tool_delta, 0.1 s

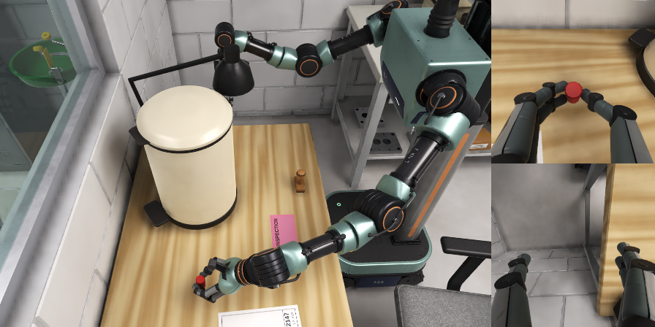R -84 883 1206, 0 100 0, 3 0 -100, 126, tips 0 -75 146, 12 74 147, -12 74 147. L -130 924 437, -73 66 17, 18 -6 98, 18, tips 0 19 145, 12 -16 147, -12 -16 147. Camera 985, -1 73 68, 100 2 0

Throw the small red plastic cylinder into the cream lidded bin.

R500500500500500500500 L527515495492503485485t500494498i500504498m500505498
